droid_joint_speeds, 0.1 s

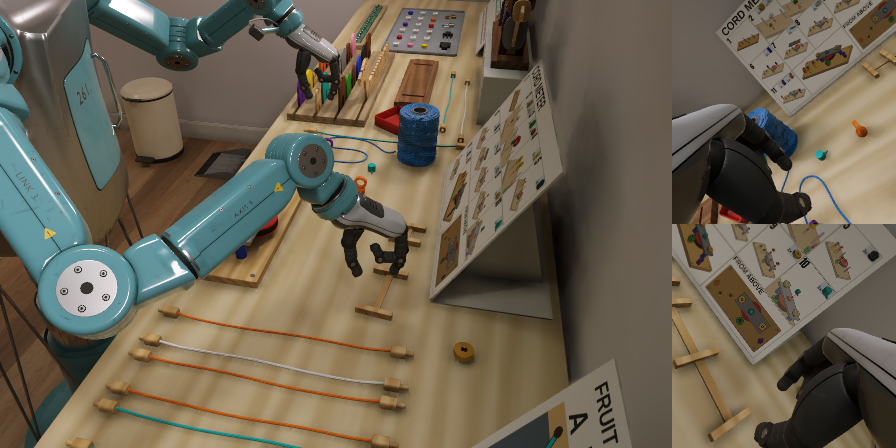R joints 36 42 -30 104 28 -78 39, 542 -300 103, 0 0 -100, 99 -13 0, 24, tips 15 19 124, 16 74 126, 6 44 74. L joints 46 30 -30 109 36 -89 22, 536 180 175, 0 0 -100, -95 30 0, 17, tips 15 -25 124, 15 -69 126, 7 -44 74. Torso joints 326. Base. Camera 376 -909 643, 14 79 -59, 98 -18 -1

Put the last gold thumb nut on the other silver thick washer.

[0.28, -0.18, 0.00, -0.78, -0.15, 0.19, -0.07, 0.75, 0.000, 0.000, 0.000, 0.000, 0.000, 0.000, 0.000, 0.000, 0.000, 0.00, 0.00, 0.00, 0.00, 0.00, 0.00, 0.00, 0.83, 0.000, 0.000, 0.000, 0.000, 0.000, 0.000, 0.000, 0.000, 0.000, 0.000, 0.000, 0.000, 0.00]
